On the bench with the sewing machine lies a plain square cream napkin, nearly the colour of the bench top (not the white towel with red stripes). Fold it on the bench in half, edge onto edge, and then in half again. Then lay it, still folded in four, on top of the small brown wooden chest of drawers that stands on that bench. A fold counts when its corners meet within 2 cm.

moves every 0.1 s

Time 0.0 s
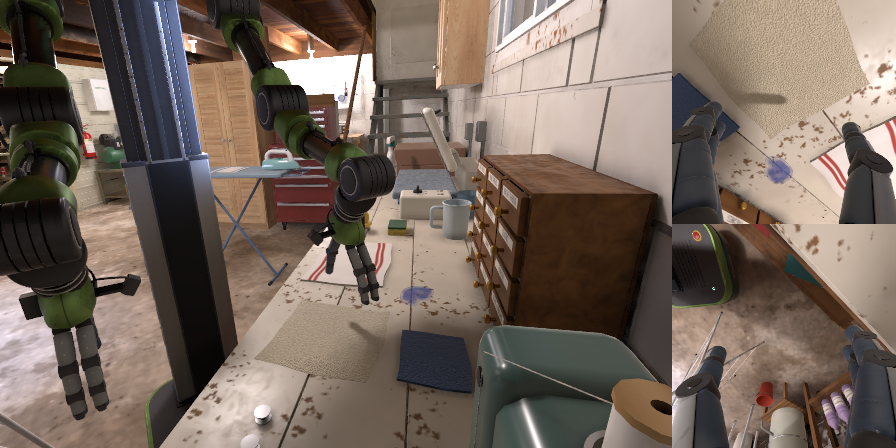C518 R409583352500600500553500415126t500425646i512574647m488574647e375497406 L502583411500600500447500585126t500575645i512426647m488426647e468497465

R499499502t500501500i500499500m500499500 L499499502t500499500i500501500m500501500
R505499503499502499500t500509500i500491500m500491500 L502499500499496498500t500491500i500509500m500509500
R513500506497504499500t500512500i500488500m500488500 L506500497497490494500t500488500i500512500m500512500
R526500511494508498500t500511499i500489499m500489499 L513502493495481490500t500489500i500511500m500511500
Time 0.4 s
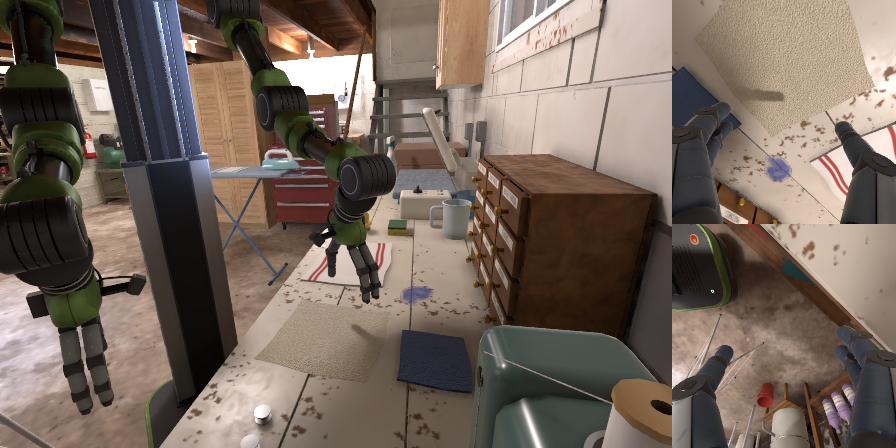C518 R412583352501600498551498414111t500435646i512563647m488563647e375497406 L504584410503600498441503581112t500565646i512436647m488436647e468497465

R538501517492512498500t500510499i500490499m500490499 L519503490493472486500t500489500i500511500m500511500
R549500524491516497500t500511500i500489500m500489500 L523503488491463484500t500489500i500511500m500511500
R556500530491519496500t500512500i500488500m500488500 L524502488490455483500t500489500i500511500m500511500
R557499536493521495500t500512500i500488500m500488500 L522499489490450485500t500489500i500511500m500511500
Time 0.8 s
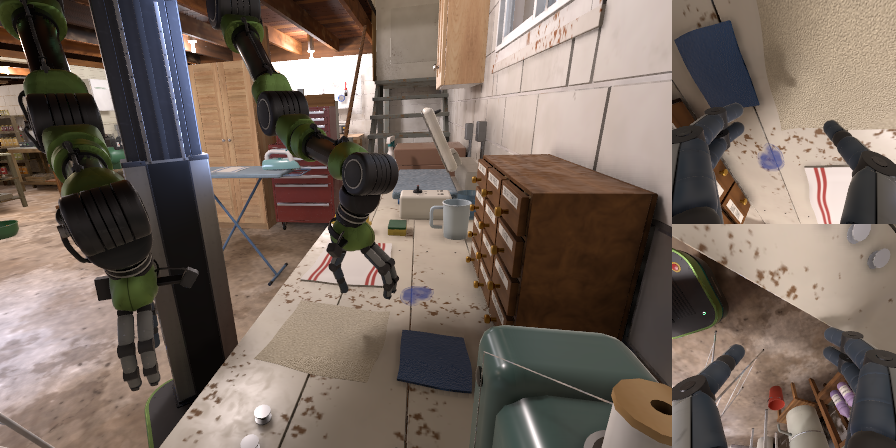C518 R429584359502599487534488407084t500449645i512550647m488550647e380499413 L512585405524597495415523547086t500552646i512449647m488449647e468500468

R556498541495522495500t500512500i500488500m500488500 L519498492490447489500t500489500i500511500m500511500
R553497546498523496500t500502500i500499500m500499500 L514496494490446493500t500489500i500511500m500511500
R550496550500523496500t500511499i500491500m500491500 L509496495489446497500t500496500i500503500m500503500
R547494553502522496500t500504500i500496500m500496500 L504495495489446500500t500483497i500513498m500513498
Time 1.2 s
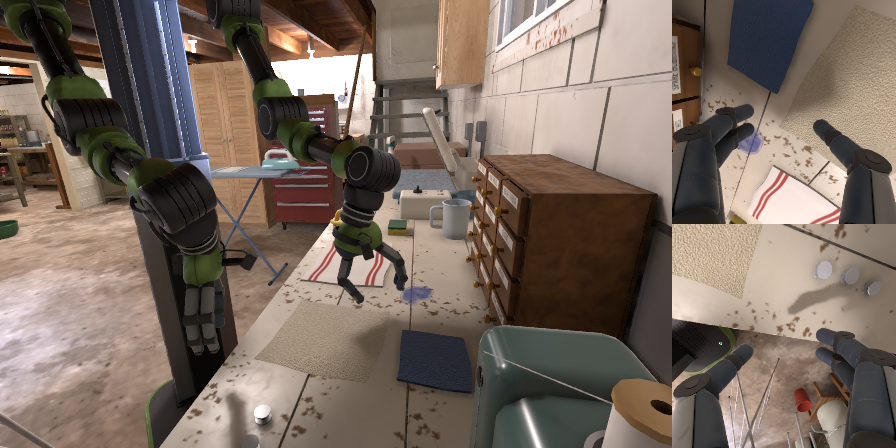C518 R448583374502599484507484402064t500459645i512541647m488541647e385501421 L517584402532595502407532485065t500541646i512459647m488459647e467503472

R543494556504521497500t500504500i500495500m500495500 L500494495489446504500t500496499i500503499m500503499
R539493558506521498500t500513498i500490499m500490499 L495493494489447508500t500485497i500513498m500513498
R535493560508521498500t500501500i500499500m500499500 L491492492489448512500t500506501i500497501m500497501
R530493557508519499500 L488491490489452514500
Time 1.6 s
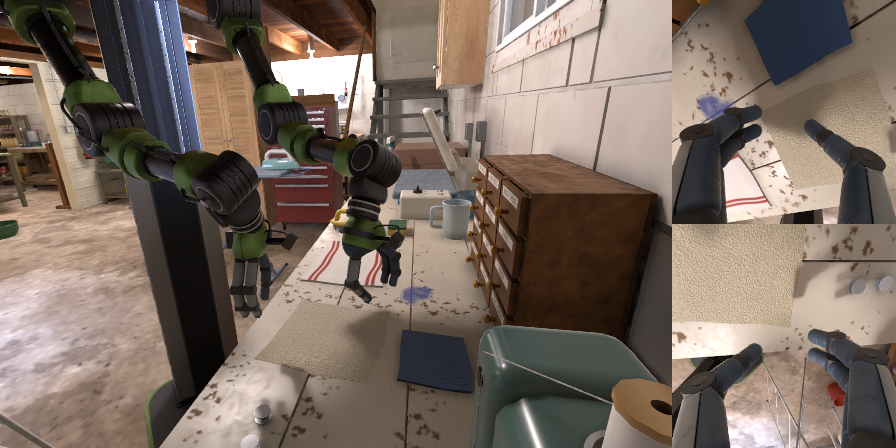C518 R462581394501599490482490402052t500466645i512535646m488535646e388503428 L516582400519598507432519429050t500533645i512466646m488466646e466506476

R524493552508516500500t500494501 L488491489489458514500
R517494542507512500500 L489491490491467512500
R512495533506509500500 L491492492493475510500
R507496521504506499500t500499500 L493494495495484507500
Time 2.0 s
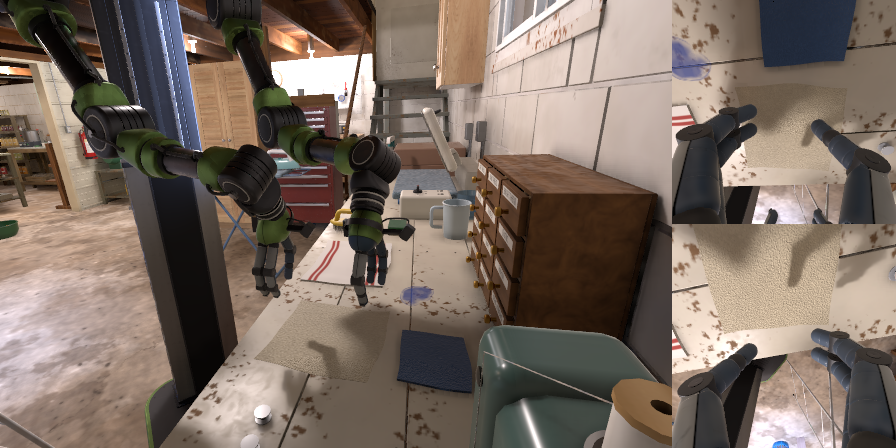C518 R469579408499600497468497405059t500461645i512538647m488538647e389504434 L512579397503600502462503407060t500539645i512462647m488462647e465508479

R503497511
hold
R499499501501500500500 L498499500
L498499500500500500500
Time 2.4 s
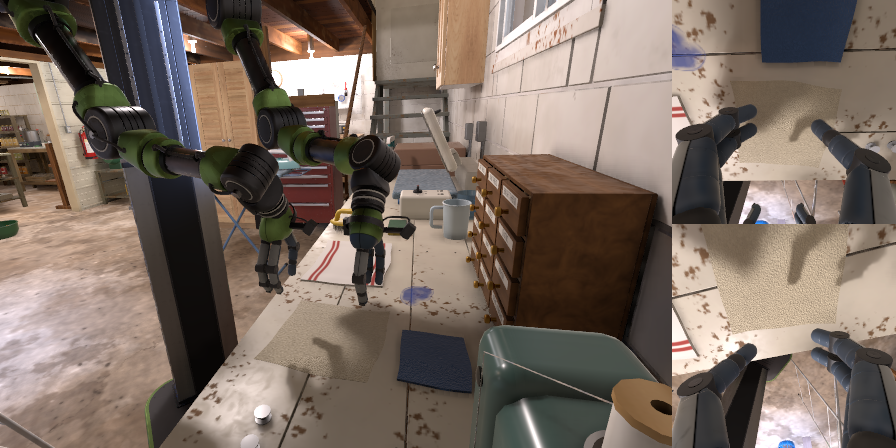C518 R470579409500600499467499406059t500461645i512538647m488538647e389505435 L512579396500600501467501406060t500539645i512462647m488462647e465508480

hold
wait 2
R498499501 L499499501
R497499501 L498498501
R497498501 L497498502
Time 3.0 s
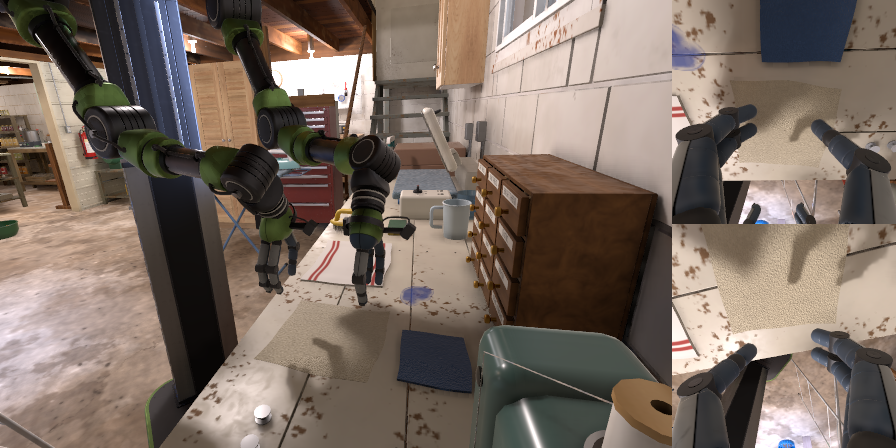C518 R470579409500600499467499406059t500461645i512538647m488538647e389505434 L512579396500600501467501406060t500539645i512462647m488462647e465508480

hold
hold
hold
L499499500
R498502500 L499502500
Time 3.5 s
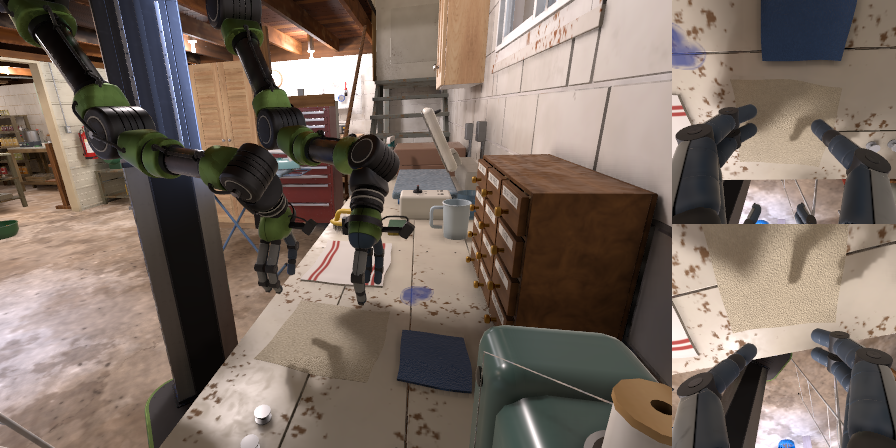C518 R469579409500600499467499406059t500461645i512538647m488538647e389505435 L511579396500600501467501406060t500539645i512462647m488462647e464509480

R498509500e501508499 L499508500e502507497
R498518500e502517499 L499517501e502517498
R498527501e502524499 L499526501e501524498
R499530501e503525498 L499530501e502525497
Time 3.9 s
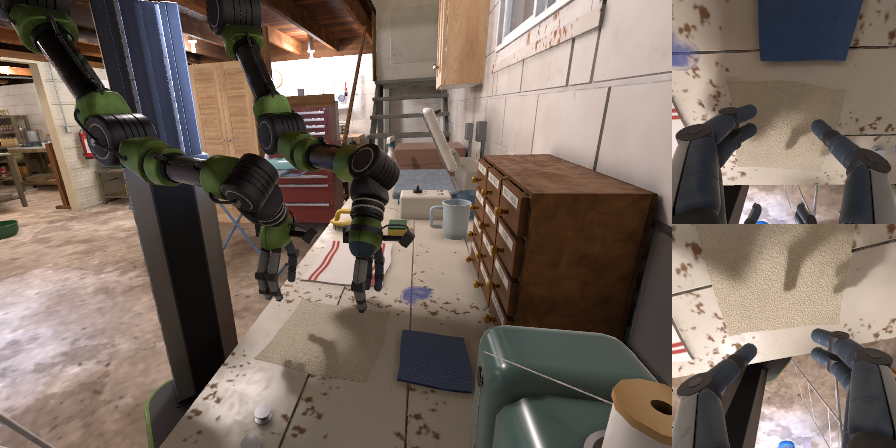C518 R469584409500600499467499406060t500461645i512538647m488538647e389510435 L511584396500600501467501406060t500539645i512462647m488462647e464513480

R499530501e503524498 L499530500e502525497
R499525500e502525499 L499526500e501525498
R499517500e500524499 L498517500e501524499
L498508501
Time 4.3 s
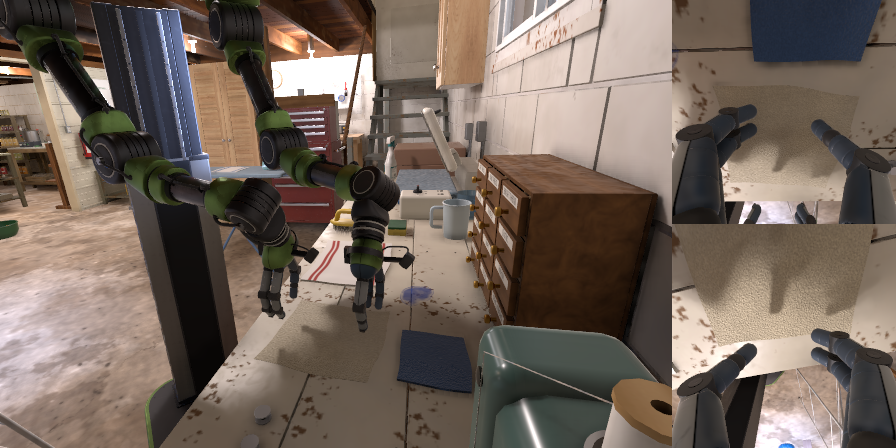C518 R469593409500600499467499406060t500461645i512538647m488538647e389519434 L511594396500600501467501406060t500539645i512462647m488462647e464522480

hold
hold
hold
hold
L499499500
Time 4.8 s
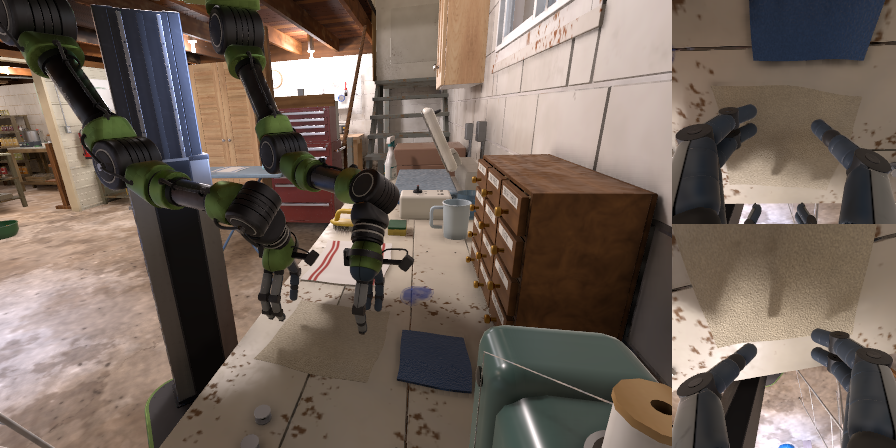C518 R469594409500600499467499406060t500461645i512538647m488538647e389521435 L511594396500600501467501406060t500539645i512462647m488462647e464524480

hold
R499502500 L499502500
R499506500 L499505500
R500511499 L500510500
R501515499 L501514500
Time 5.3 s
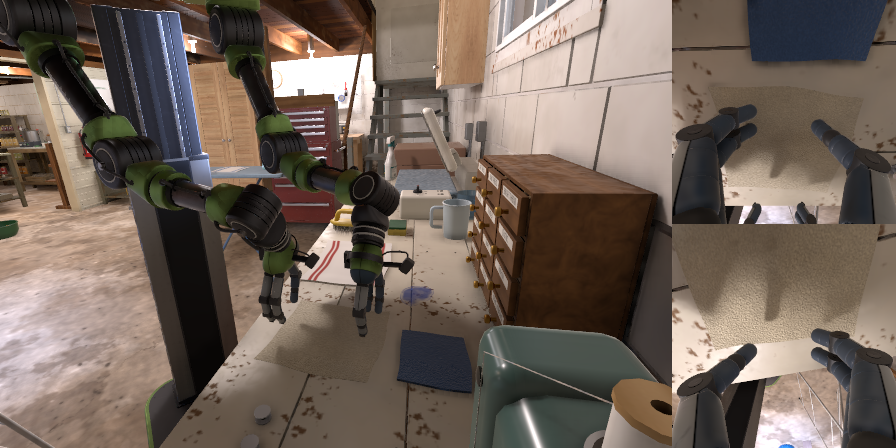C518 R469596409500600499467499406060t500461645i512538647m488538647e390520434 L511596396500600501467501406060t500539645i512462647m488462647e465524480

R502517498 L502517500500499500500
R502517499 L502517500
R502515499 L502515500
R501513499 L501513500
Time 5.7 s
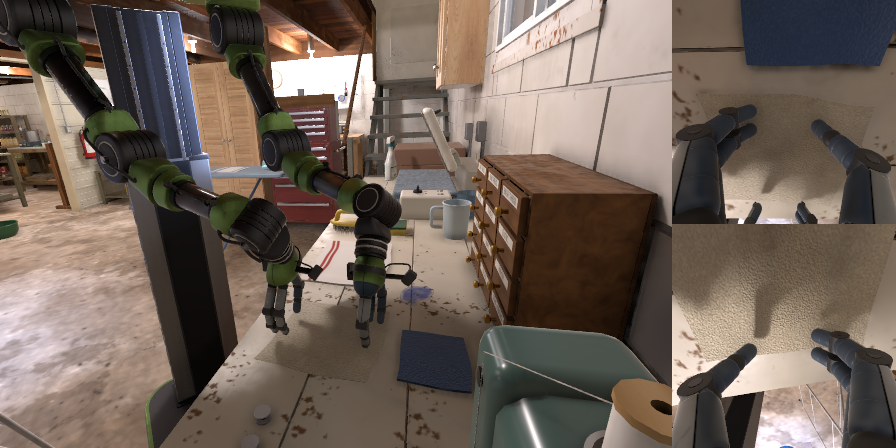C518 R471602408499600499467499406060t500461645i512538647m488538647e394516432 L512602396500600501467501405060t500539645i512462647m488462647e467522478

R500510499 L500510501
R499507499 L500507500
R499504500
hold
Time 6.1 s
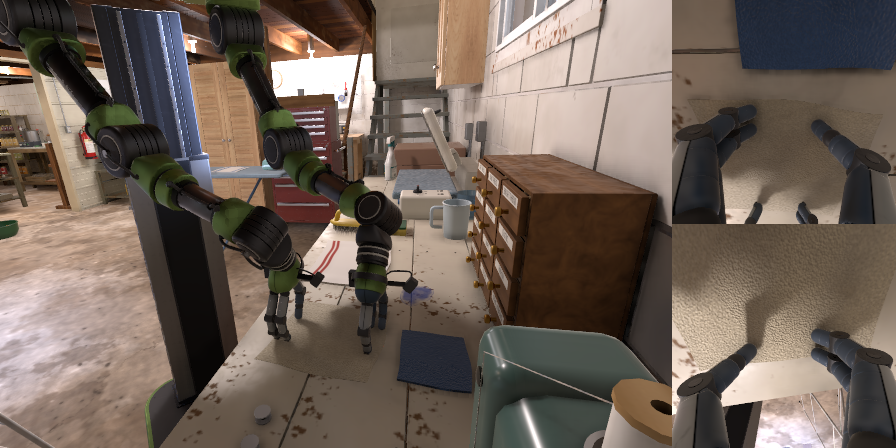C518 R471605408500600499467499406059t500461645i512537646m488538646e396514431 L513605396500600501468501405060t500539645i512462647m488462647e468521477

R498501501500499500500
hold
hold
Ri500501500m500501500
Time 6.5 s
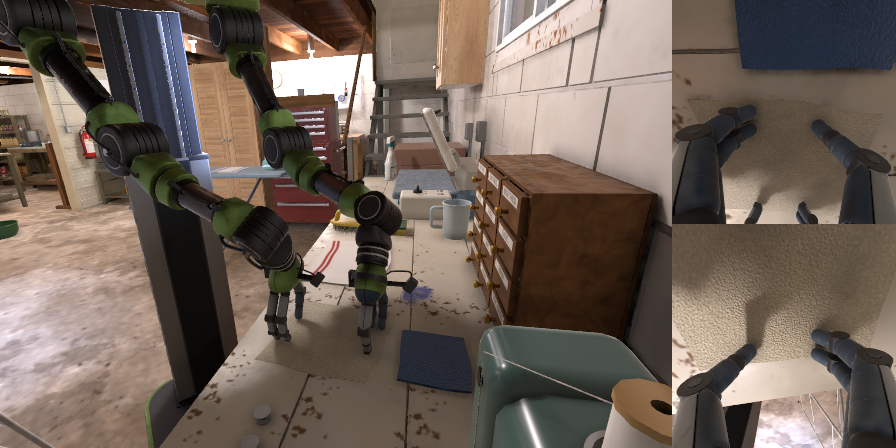C518 R471605408500600499467499405060t500461645i512538646m488538646e397513430 L513605396500600501468501405060t500539645i512462647m488462647e468521476

L498501501
R498502501 L498502501
L498503501501500499500
R498503501
hold
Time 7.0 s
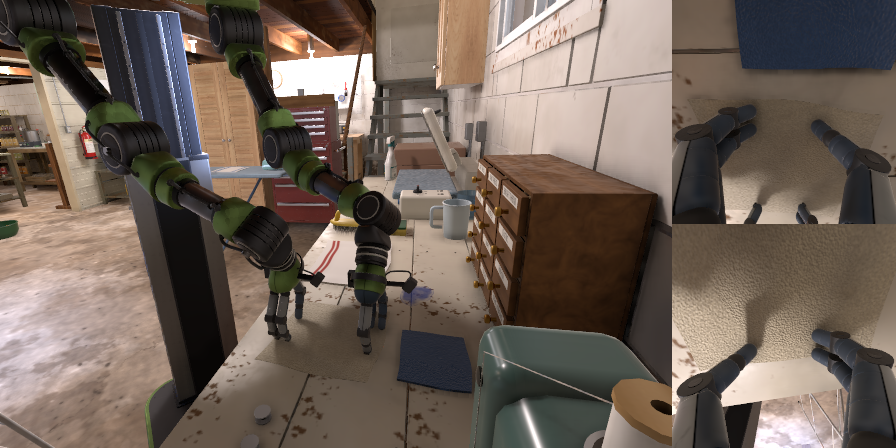C518 R471605408500600499467499405060t500461645i512538646m488538646e397513430 L513605396501600501468502405060t500539645i512462647m488462647e468520476

Ri500501501 L499503501
R498503501499500500500t500499501
hold
hold
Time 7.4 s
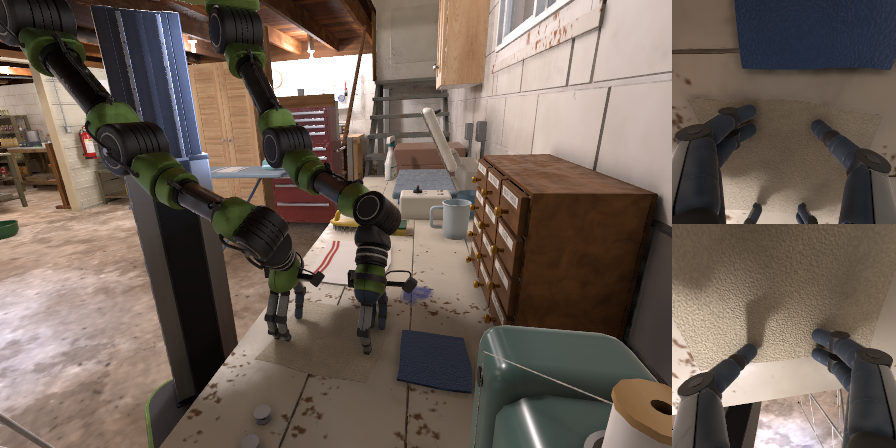C518 R471605408500600498467499405060t500461646i512538647m488538646e397513430 L513605396501600501468502405060t500539645i512462647m488462647e468520476

hold
Rt500503500i500497500m500497500 Lt500497501i500503500m500503500
Rt500505500i500495500m500495500 Lt500495500i500505500m500505500
hold
Rt500505500i500495500m500495500 L499504502t500495500i500505500m500505500
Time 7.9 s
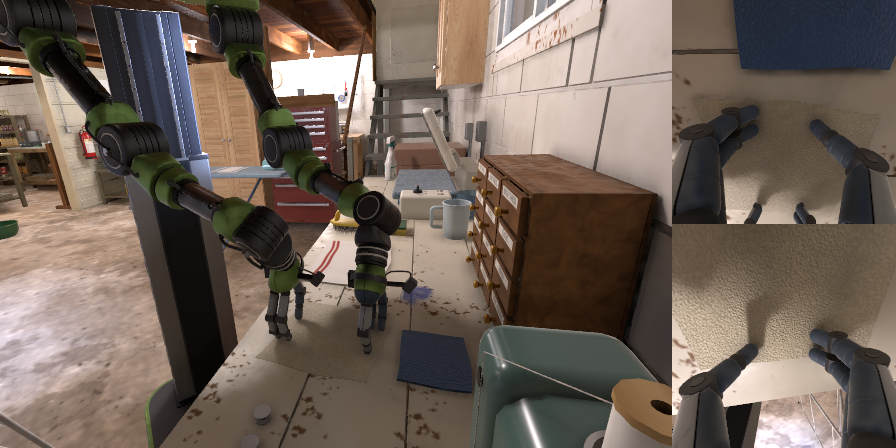C518 R471605408500600499467499405055t500463646i512536647m488535646e397513430 L513605395501600501468501405055t500537645i512465647m488465647e468520476

Rt500505500i500495500m500495500 Lt500495500i500505500m500505500
R497503500t500505500i500495500m500495500 Li500505500m500505500
Rt500505500i500495500m500495500 Lt500495500i500505500m500505500
Rt500505500i500495500m500495500 L498503502i500505500m500505500
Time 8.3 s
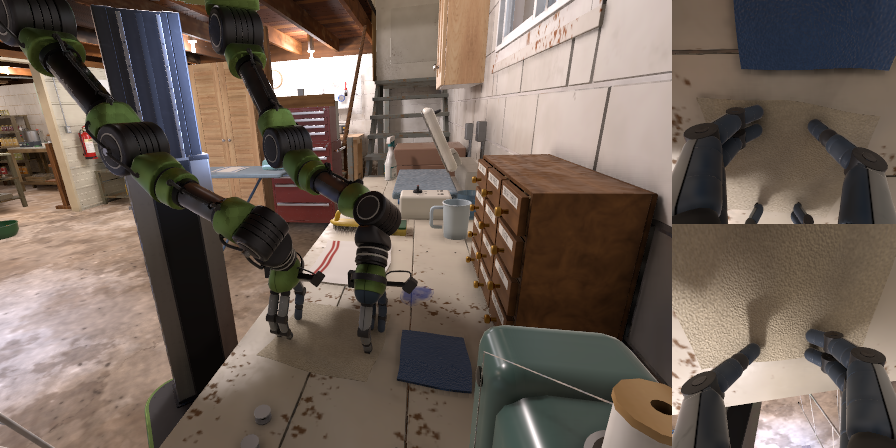C518 R471605408500600499467499405048t500465646i512531647m488529647e397513430 L513605395501600501468501405049t500535645i512470647m488469647e468520476

Rt500505500i500495500m500495500 Lt500495500i500505500m500505500
R497504501t500505500i500495500m500495500 Lt500495500i500505500m500505500
Rt500505500i500495500m500495500 Lt500501500i500505500m500505500
Rt500505500i500495500m500495500 L499504502t500501500i500505500m500505500
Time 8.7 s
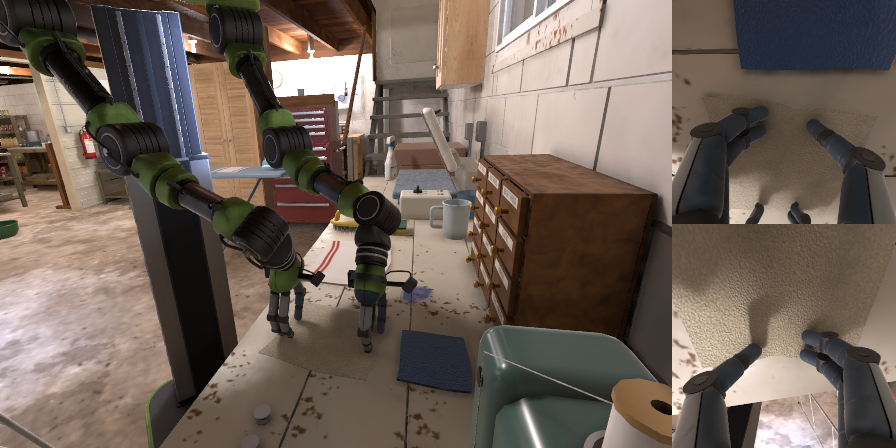C518 R472605408500600499467499405042t500467646i512527647m488524647e397513430 L513605395501600501468501405042t500534645i512475647m488474647e468520476

Rt500505500i500495500m500495500 Li500505500m500505500
R497503500t500505500i500495500m500495500 Li500505500m500505500
Rt500505500i500495500m500495500 Li500505500m500505500
R497504499t500505500i500495500m500495500 L498503501i500505500m500505500
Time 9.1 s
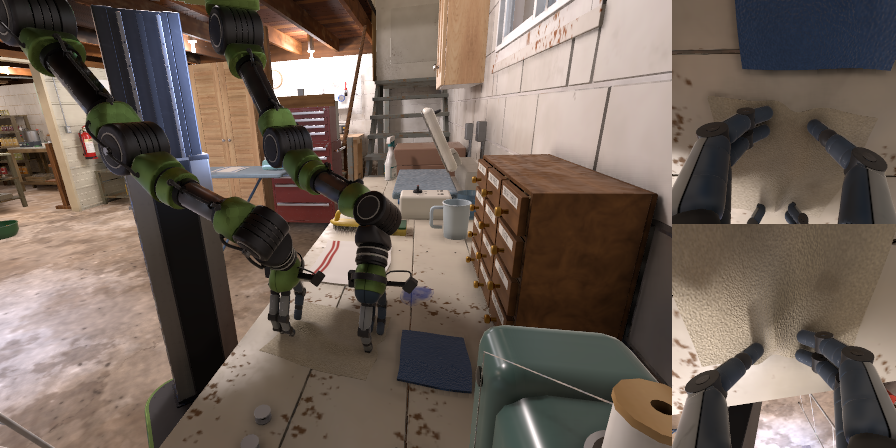C518 R472605408500600499467499406034t500469646i512522647m488519647e397513430 L513605396501600501468502405039t500535645i512480647m488478647e468520476

Rt500506500i500495500m500495500 Li500505500m500505500
R497504500i500495500m500495500 Li500505500m500505500
Ri500495500m500495500 Li500505500m500505500
Rt500506500i500494500m500495500 Li500505500m500505500
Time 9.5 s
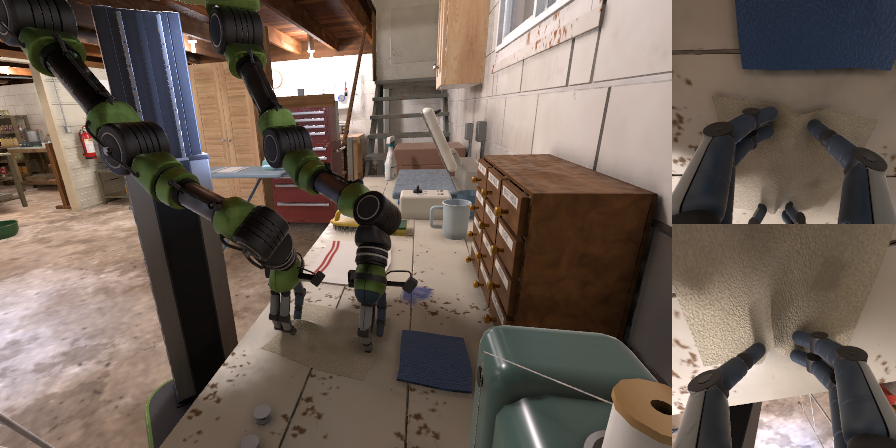C518 R472605408500600499467499405027t500471646i512517647m488513647e397513430 L513605396501600501468502405034t500535645i512485647m488483647e468520476

Ri500494500m500495500 L498504501i500505500m500505500
R496503500t500506500i500494500m500495500 Li500505500m500505500
Rt500506500i500494500m500495500 Li500505500m500505500
R496504500t500507500i500494500m500495500 L498503501i500505500m500505500
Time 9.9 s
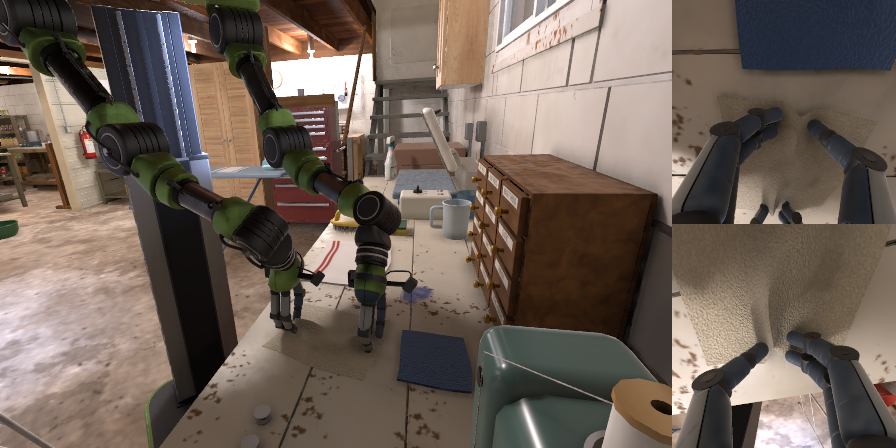C518 R472605408500600499467499406017t500475646i512511647m488507647e397513430 L513605396501600501468502405029t500535645i512490647m488487647e468520476

Rt500507499i500494499m500495500 Li500505500m500505500
Rt500507499i500494499m500495500 Li500505500m500505500
Rt500507500i500494500m500495500 Li500505500m500505500
R497504500t500506500i500495500 Li500505500m500505500
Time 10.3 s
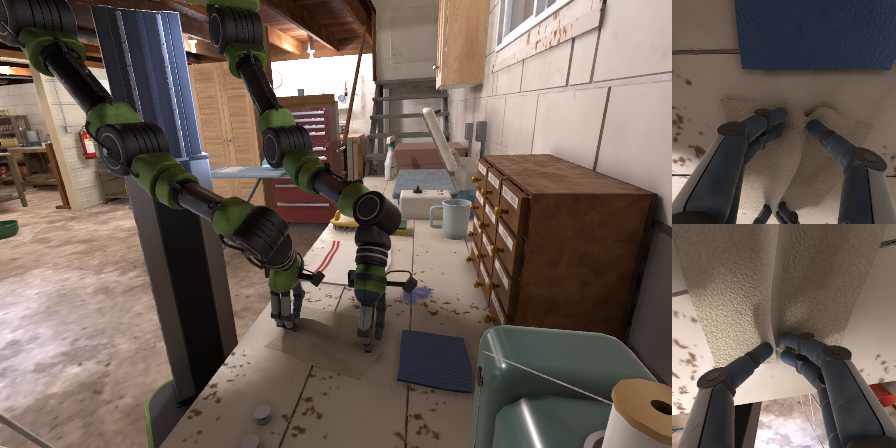C518 R472605408500600499467499406006t500480646i512505647m488502647e397513430 L513605396501600501468502405023t500534645i512496646m488493646e468520476

Rt500506500i500495500 Li500504500m500505500
Rt500507500 L498504501m500505500
Lm500505500
R496504500t500507500 Lt500498500i500501500m500501500
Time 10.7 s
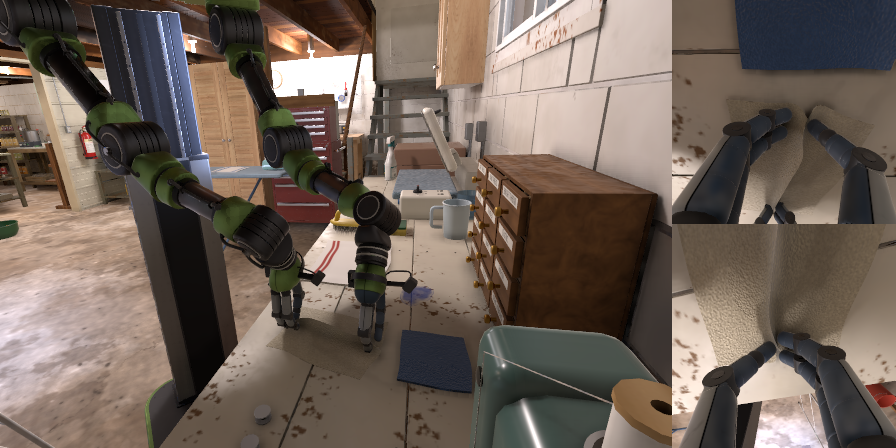C518 R472605408500600499467499405001t500483647i512502647m488501647e397513430 L513605396501600501468501405019t500535645i512500646m488498646e468520476

Rt500508499 Lt500493499i500504498m500503498
R496504499t500508498 Lt500489498i500507497m500505497
L498503502t500488498i500507497m500506497
Rt500508497i500495498m500495498 Lt500490498
